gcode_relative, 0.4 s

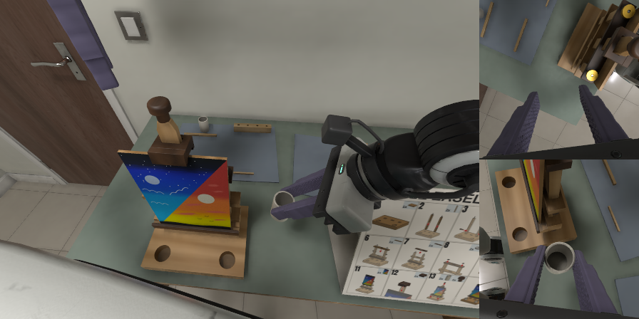R 343 -16 1015, 11 49 -87, 98 -22 0, 39. L 380 300 1221, 0 0 -100, -71 -70 0, 57. Base. Head 15 50. Camera 144 20 1364, 62 17 -77, 26 -97 0

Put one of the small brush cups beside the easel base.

T1 G91 G1 X-53.9 Y63.6 Z-70.2 A0.0 B0.0 C14.1 S0.4
